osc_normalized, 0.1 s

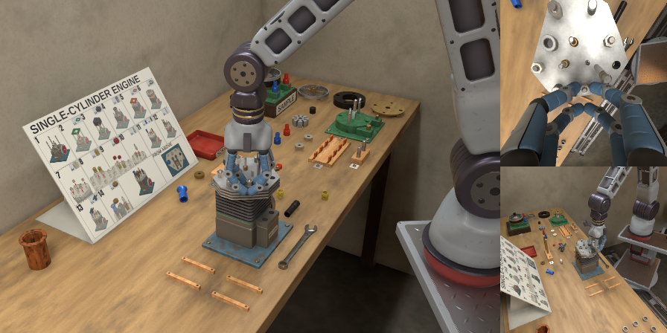R 709 -127 187, 0 0 -100, -99 10 0, 11, tips 19 -11 146, 18 16 146, -18 7 146, -18 -7 146. Base. Camera 755 752 761, -5 -85 -52, -100 6 0

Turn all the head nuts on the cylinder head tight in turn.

[-0.009, 0.000, 0.000, 0.000, 0.000, 0.119, 0.83, 0.000, -0.009, -0.001, 0.000, 0.008, 0.000, 0.000, 0.009, -0.001, 0.000, -0.009, -0.001, 0.000, 0.000, 0.000]
